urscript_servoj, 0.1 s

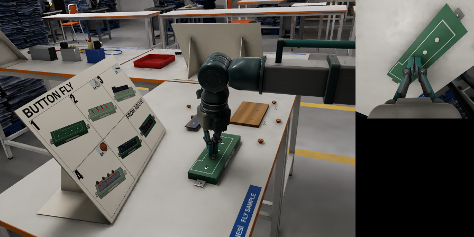R joints -25 92 102 102 -8 -86 53, 688 258 44, 15 -8 -98, -48 -88 0, 1. Torso joints 605. Base. Camera 262 778 468, 65 -62 -44, -71 -70 -8
servoj([-0.4310, 1.6055, 0.102, 0.102, -0.1404, -1.5011, 0.9303])
rq_move(251)
set_torso([0.605])
set_base([0.000, 0.000, 0.0000])

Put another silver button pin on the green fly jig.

servoj([-0.4353, 1.5980, 0.101, 0.101, -0.1425, -1.4909, 0.9362])
rq_move(255)
